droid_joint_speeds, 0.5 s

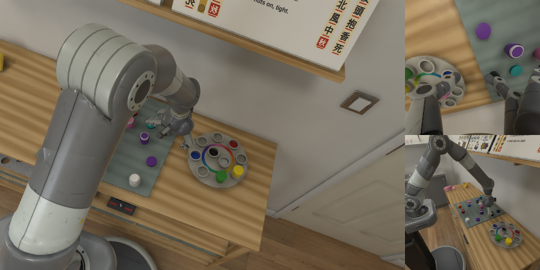R joints 13 34 3 108 -13 41 -85, 587 -99 111, 5 -1 -100, 40 91 1, 52, tips 0 -39 176, 30 125 157, 0 36 178, -30 124 157. Torso joints 805. Base. Camera 85 -201 926, 57 1 -82, 29 -94 19

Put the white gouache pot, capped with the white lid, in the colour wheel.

[-0.60, 0.09, -0.21, -0.17, 0.12, 0.15, 0.91, 0.66, 0.000, 0.000, 0.000, 0.000, 0.000, 0.000, 0.000, 0.000, 0.000, 0.000, 0.000, 0.000, 0.000, 0.000, 0.000, 0.000]
